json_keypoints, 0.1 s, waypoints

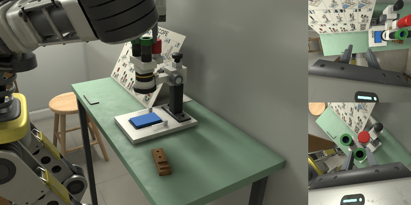R 366 -132 300, 24 44 -87, 89 -46 1, 36. L 307 80 323, 34 -7 -94, -21 -98 0, 42. Base. Camera 78 -847 484, 36 82 -44, 92 -40 -1
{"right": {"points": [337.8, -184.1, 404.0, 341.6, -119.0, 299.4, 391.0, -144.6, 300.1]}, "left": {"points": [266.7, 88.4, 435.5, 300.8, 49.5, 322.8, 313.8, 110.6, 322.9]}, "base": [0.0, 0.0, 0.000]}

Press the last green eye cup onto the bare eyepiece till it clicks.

{"right": {"points": [338.1, -184.2, 401.7, 356.3, -127.6, 297.0, 374.1, -136.7, 297.1]}, "left": {"points": [266.6, 88.3, 435.5, 300.7, 49.4, 322.8, 313.7, 110.5, 323.0]}, "base": [-0.1, -0.1, 0.000]}
